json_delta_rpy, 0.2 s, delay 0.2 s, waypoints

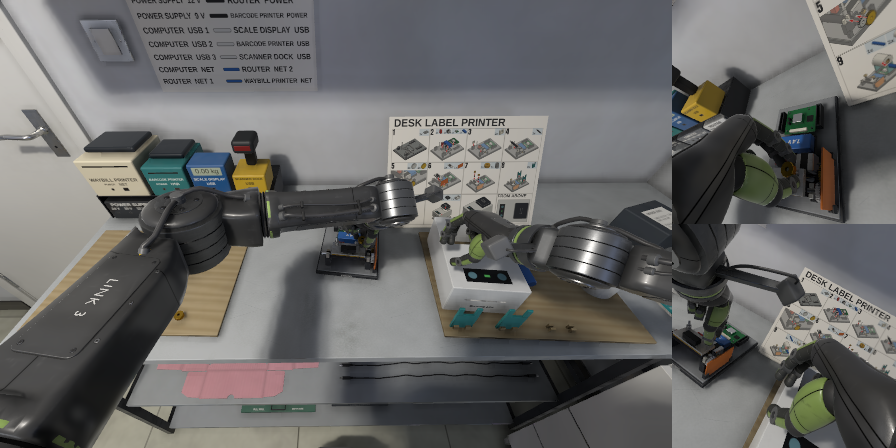R 462 -230 971, 23 26 -94, 96 8 26, 29, tips 15 25 125, 23 69 125, 6 69 125, -10 40 66, -22 39 59. L 549 -64 913, 2 1 -100, -92 -39 -3, 15, tips 16 -31 125, 24 -59 126, 7 -62 126, -10 -40 66, -21 -39 59. Base. Head 0 43. Camera 105 -4 1380, 72 0 -69, 0 -100 0

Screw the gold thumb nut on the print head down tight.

{"right": {"position": {"x": 0.1, "y": -0.2, "z": 0.0}, "rotation": {"roll": -0.1, "pitch": 0.0, "yaw": 0.5}, "thumb": {"thumb_x": 0.2, "thumb_y": 0.1, "thumb_z": 0.0}, "index": {"index_x": 0.0, "index_y": 0.1, "index_z": 0.0}, "middle": {"middle_x": -1.0, "middle_y": -1.0, "middle_z": -0.1}, "ring": {"ring_x": -0.1, "ring_y": 0.1, "ring_z": -0.9}, "little": {"little_x": 0.2, "little_y": 0.0, "little_z": 0.1}}, "left": {"position": {"x": -0.4, "y": 0.4, "z": -0.7}, "rotation": {"roll": -0.2, "pitch": 0.2, "yaw": -49.6}, "grip": 0.00, "thumb": {"thumb_x": 0.1, "thumb_y": -14.4, "thumb_z": -4.3}, "index": {"index_x": -1.0, "index_y": 5.6, "index_z": -2.4}, "middle": {"middle_x": -0.9, "middle_y": 6.7, "middle_z": -2.4}, "ring": {"ring_x": 0.0, "ring_y": -0.5, "ring_z": -2.0}, "little": {"little_x": 0.5, "little_y": 0.0, "little_z": -2.0}}, "base": {"forward": 0.1, "left": -0.6, "turn_left": 0.0}}
